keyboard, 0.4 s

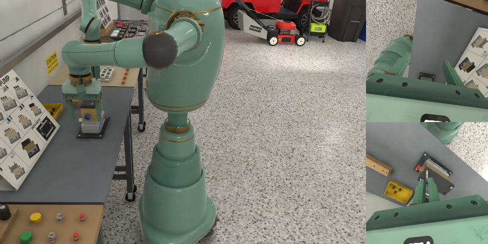R -354 489 1261, 0 100 1, 76 0 -65, 9. L -301 497 901, 0 100 0, -100 0 -4, 77. Base. Camera 1567, 2 49 87, 100 -4 0

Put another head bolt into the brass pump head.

R> f9 x9
